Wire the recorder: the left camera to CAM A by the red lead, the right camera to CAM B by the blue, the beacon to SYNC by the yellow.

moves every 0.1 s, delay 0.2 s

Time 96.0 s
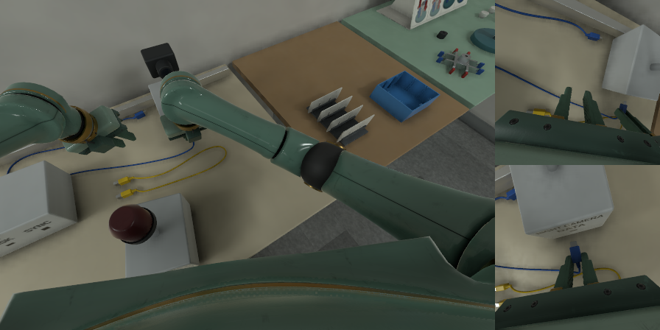C561 R460618338480593531590504544016e536583295 L421611328508591540585473545023e371558250

hold
hold
hold
R499499501
R497499503500499500500
R497499505 L500499500
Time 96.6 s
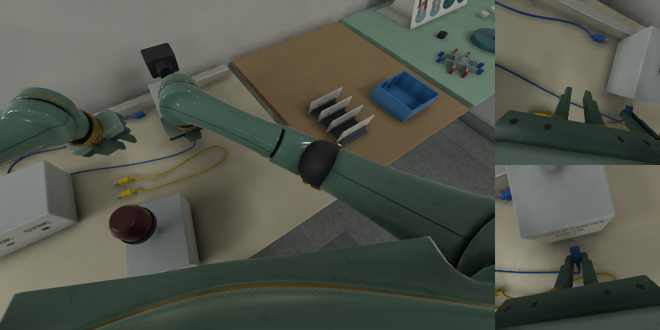C561 R460620339483593533589501545016e536583295 L420613328504591541585476547023e371559251

R498500505499499500500
R499500503499500500500
hold
R500499500
hold
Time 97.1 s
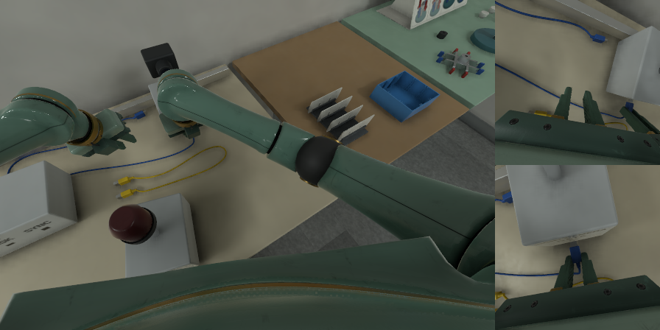C561 R459620341482593532589501546016e534581296 L420613328504591541585476547023e371559251

hold
R500500500502500500500
R500501501503500500500
R500501502
R499500503501501500500
R498499504
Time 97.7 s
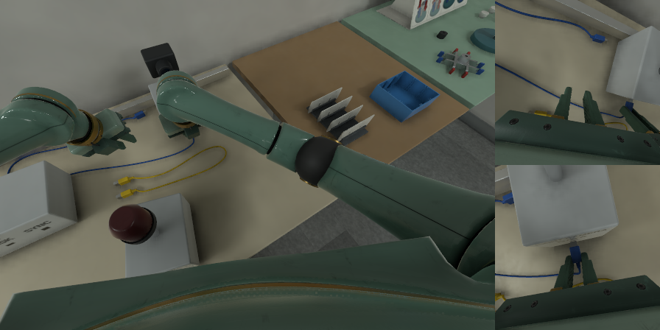C561 R459620342483592534589500546016e534581296 L420613328504591541585476547023e371559251

R498499504
R498499504
hold
R499499502
hold
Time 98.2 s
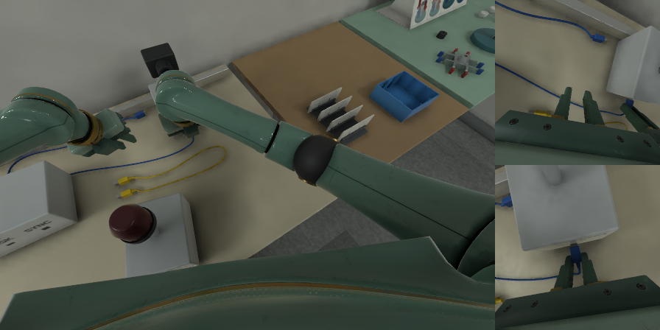C561 R458620343483592535589499545016e533580296 L420613328504591541585476547023e371559251

hold
R498499503
R498499505
R497499506
R497500507
R497499506
R497499506
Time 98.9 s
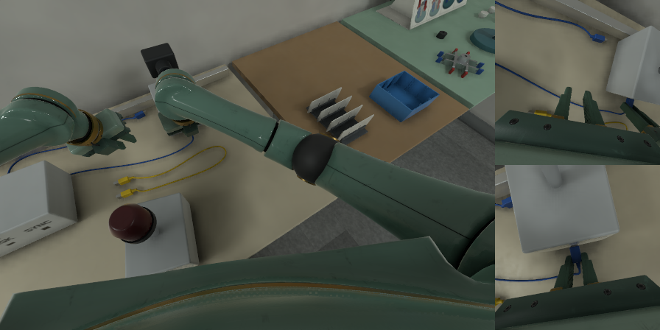C561 R458620344483592534589499545016e532580297 L420613328504591541585476547023e371559251

R497499507
hold
hold
hold
R500500502
